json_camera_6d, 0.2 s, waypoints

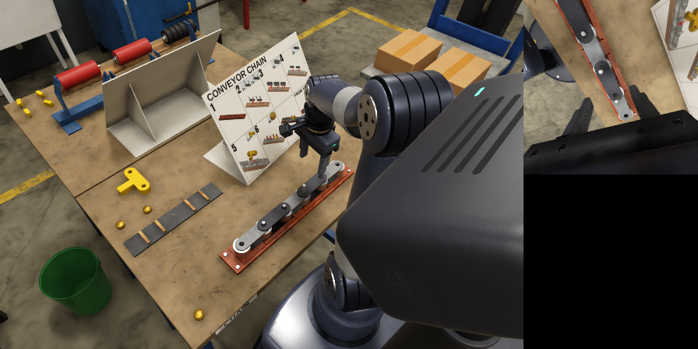R 133 -35 941, 0 63 77, -58 -63 52, 62. Base. Camera 858, 0 -64 -77
{"arm": {"position": [0.133, -0.035, 0.941], "rotation": [-0.812, 0.453, -0.368, -0.584, -0.627, 0.516], "gripper": 0.062}, "base": [0.000, 0.000, 0.000]}

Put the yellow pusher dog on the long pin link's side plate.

{"arm": {"position": [0.101, -0.058, 0.918], "rotation": [-0.893, 0.348, -0.286, -0.450, -0.685, 0.573], "gripper": 0.062}, "base": [0.000, 0.000, 0.000]}
